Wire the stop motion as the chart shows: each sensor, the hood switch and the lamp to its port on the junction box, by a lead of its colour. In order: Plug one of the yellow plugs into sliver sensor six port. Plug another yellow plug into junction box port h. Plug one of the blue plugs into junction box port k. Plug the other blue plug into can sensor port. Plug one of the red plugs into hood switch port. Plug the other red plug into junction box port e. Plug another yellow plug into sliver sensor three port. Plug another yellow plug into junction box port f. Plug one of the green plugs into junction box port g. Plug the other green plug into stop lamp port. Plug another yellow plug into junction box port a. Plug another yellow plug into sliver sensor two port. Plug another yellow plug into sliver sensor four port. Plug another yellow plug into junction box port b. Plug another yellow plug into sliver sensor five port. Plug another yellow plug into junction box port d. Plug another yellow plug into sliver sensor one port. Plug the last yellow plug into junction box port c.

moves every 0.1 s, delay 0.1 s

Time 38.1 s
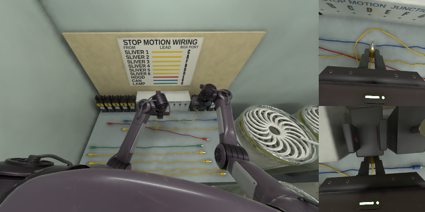C551 R566654367499598519600501502013e566607276 L501647348499597526600500502013e458622266 E510552

R499499503
R499499502
R499499500
R499499498
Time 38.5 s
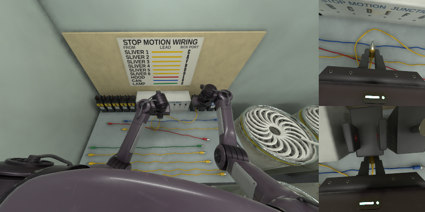C551 R566654366499598520600501501013e566608275 L500648347499597525600500502013e458622265 E510552

R500499496
hold
hold
R499499496500500499515
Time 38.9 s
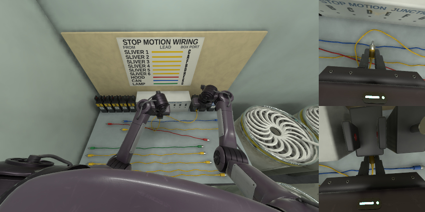C552 R566654365498598521600501501013e566609272 L500648346499597525600500502013e458622263 E510552

R499499496500500499513
hold
R500499496499500500500
R499498498
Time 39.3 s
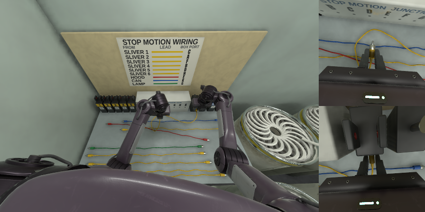C552 R566654364499598521600500501024e566610271 L500648346499597525600500502013e458622263 E510552

hold
R499498500
R499491498 L501500500
R499484495 L503500499
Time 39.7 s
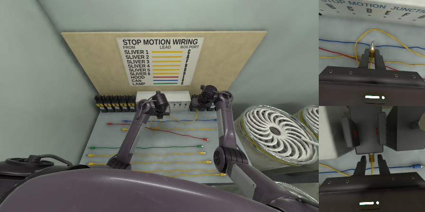C552 R566654365499598521600501501028e565609272 L500648347499597525600500502013e458622264 E510552

R501481493500502500500 L506500498
R504481492500505500500e484501499 L509500499501501500500
R509489492500509500500 L512501500
R513497493500514499500 L513502500
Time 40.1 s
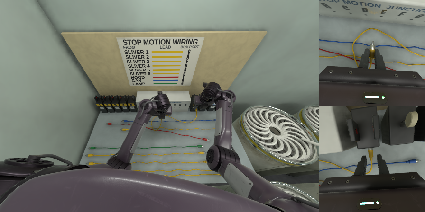C552 R566648363499598521600501499026e558610272 L503648346499597525600500502013e457622265 E510552

R516501493501516499500 L514502500
R516501493501516499500 L515501500
R516501493501516499500 L514500500
R515501493501515500500 L514500500
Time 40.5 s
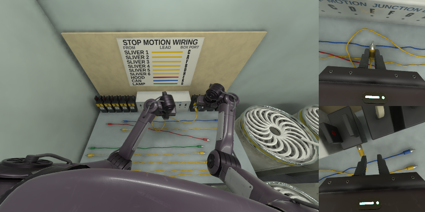C552 R573647360505598521597500475026e560613268 L510649347499597526600500501013e457621269 E510552

R515502492500515500500 L514500500
R515500493500516499500 L514501500
R515500493501516499500 L513502501
R515501492501516499500 L513502503
